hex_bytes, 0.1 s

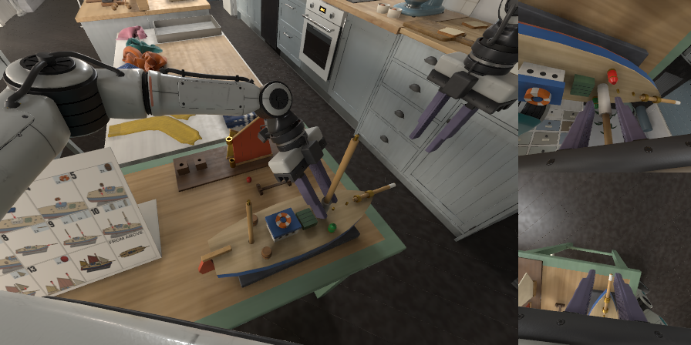R 382 334 370, -1 100 1, 37 1 -93, 36. L 150 421 249, 50 77 -39, 63 0 78, 40. Base. Head 9 51. Camera 572, 0 77 63, 100 0 0

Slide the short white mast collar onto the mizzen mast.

800800800800800800B868047FF74D800800800B07800800800800800
